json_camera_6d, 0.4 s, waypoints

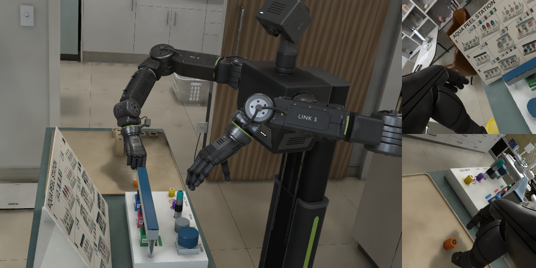R -211 120 1636, -15 92 37, 50 39 -77, 27, tips 13 12 105, 13 66 106, 5 37 62, -8 34 55, -18 33 50. L 19 107 1152, -11 91 39, 91 -7 41, 81, tips 13 10 103, 18 -89 104, 3 -90 105, -11 -90 102, -24 -88 86. Base. Camera 836, 11 -91 -39
{"right": {"position": [-0.211, 0.120, 1.636], "rotation": [0.854, -0.070, 0.516, 0.499, 0.393, -0.772], "gripper": 0.027, "thumb": [0.013, 0.012, 0.105], "index": [0.013, 0.066, 0.106], "middle": [0.005, 0.037, 0.062], "ring": [-0.008, 0.034, 0.055], "little": [-0.018, 0.033, 0.050]}, "left": {"position": [0.019, 0.107, 1.152], "rotation": [-0.407, -0.401, 0.821, 0.907, -0.072, 0.415], "gripper": 0.081, "thumb": [0.013, 0.010, 0.103], "index": [0.018, -0.089, 0.104], "middle": [0.003, -0.090, 0.105], "ring": [-0.011, -0.090, 0.102], "little": [-0.024, -0.088, 0.086]}, "base": [0.000, 0.000, 0.000]}

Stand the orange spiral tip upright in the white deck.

{"right": {"position": [-0.211, 0.129, 1.639], "rotation": [0.850, -0.117, 0.514, 0.516, 0.388, -0.764], "gripper": 0.027, "thumb": [0.013, 0.012, 0.105], "index": [0.013, 0.066, 0.106], "middle": [0.005, 0.037, 0.062], "ring": [-0.008, 0.034, 0.055], "little": [-0.018, 0.033, 0.050]}, "left": {"position": [0.019, 0.107, 1.152], "rotation": [-0.407, -0.402, 0.820, 0.907, -0.072, 0.415], "gripper": 0.081, "thumb": [0.013, 0.010, 0.103], "index": [0.018, -0.089, 0.104], "middle": [0.003, -0.090, 0.105], "ring": [-0.011, -0.090, 0.102], "little": [-0.024, -0.088, 0.086]}, "base": [0.000, 0.000, 0.000]}
